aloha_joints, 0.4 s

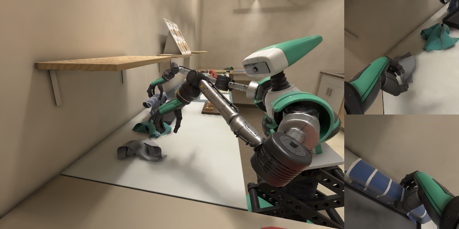R joints 116 30 -73 60 63 -71 29, 789 -203 111, 9 0 -100, 100 1 9, 45, tips 15 15 125, 21 75 125, 4 75 125, -12 75 122, -28 71 110. L joints 104 70 -57 117 73 -88 44, 562 267 114, 0 0 -100, -100 0 0, 32, tips 15 -23 124, 21 -70 125, 4 -70 125, -13 -70 121, -28 -73 109. Torso joints 80. Base. Camera 377 911 406, 25 -91 -33, -97 -26 0
[1.815, 1.219, -0.991, 2.047, 1.278, -1.536, 0.761, 0.33, 0.015, -0.023, 0.124, 0.021, -0.070, 0.125, 0.004, -0.070, 0.125, -0.013, -0.070, 0.121, -0.028, -0.073, 0.109, 2.021, 0.531, -1.278, 1.049, 1.103, -1.235, 0.506, 0.47, 0.015, 0.015, 0.125, 0.021, 0.075, 0.125, 0.004, 0.075, 0.125, -0.012, 0.075, 0.122, -0.028, 0.071, 0.110, 0.080, 0.000, 0.000, 0.000]

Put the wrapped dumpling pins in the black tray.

[1.813, 1.219, -0.992, 2.047, 1.276, -1.533, 0.761, 0.33, 0.015, -0.023, 0.124, 0.021, -0.070, 0.125, 0.004, -0.071, 0.125, -0.013, -0.070, 0.121, -0.028, -0.072, 0.109, 1.992, 0.625, -1.305, 1.213, 1.116, -1.254, 0.584, 0.32, 0.015, 0.028, 0.123, 0.021, 0.069, 0.124, 0.004, 0.071, 0.124, -0.012, 0.073, 0.122, -0.028, 0.070, 0.109, 0.081, 0.000, 0.000, 0.000]
